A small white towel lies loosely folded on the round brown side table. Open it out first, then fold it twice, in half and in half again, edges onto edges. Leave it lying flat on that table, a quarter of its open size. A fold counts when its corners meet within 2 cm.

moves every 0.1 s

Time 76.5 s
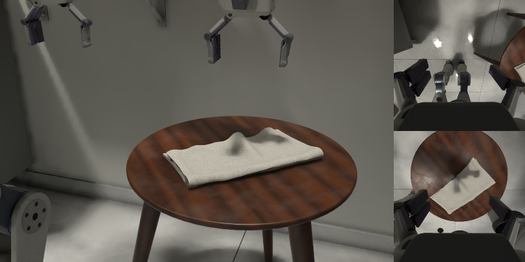C524 R524558454500600500594500467120e479450464 L424556492500600500594500467120e365476515

R500500500500500500488
R498505496500507500500 L493500502
R496513490500518500470 L483500504
R493523485500526500500 L471500508
R491530483500530500467 L463500510
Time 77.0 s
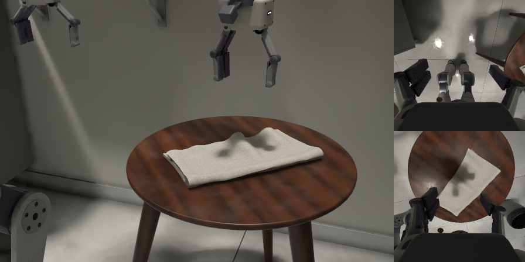C524 R522565450500600500582500443087e482453464 L416556494501600500594500467120e359475517

R490535481500531500500e518522496 L459500511
R491537480500531500481e520525494 L458500511
R491534481500530500500e519522492 L461500511
R492528484500528500500 L467500509
R494518489500520499500 L478501506
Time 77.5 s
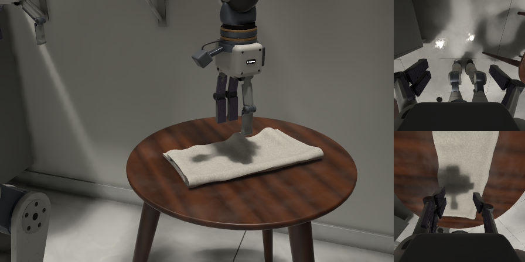C524 R518582440500600500541500409060e492464461 L396556499501600500594499467120e339472520

R497508495500510499500 L490501503
hold
L500500500
hold
R501507500
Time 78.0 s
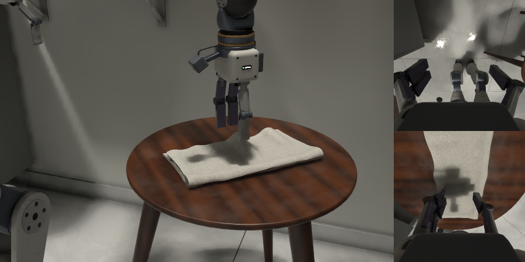C524 R517583440500600500537500407060e493465460 L395556499500600500594500467120e336472520

R501517500
R500525500
R500527500
R500522500
R500515500
